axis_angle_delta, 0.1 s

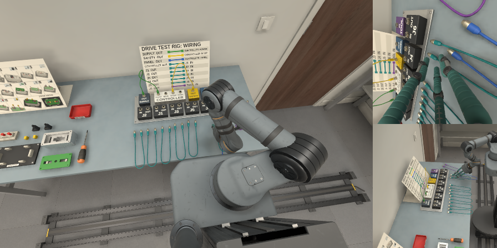R 435 -84 39, 70 -7 -72, -43 -83 -35, 31. Base. Head -8 62. Camera 3 160 903, 46 -7 -88, -14 -99 0

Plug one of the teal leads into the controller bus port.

position: 1.8 0.0 -0.6; rotation: -0.99 0.14 -0.02 0.5
base: 0.0 0.0 0.0
head: -0.1 0.0
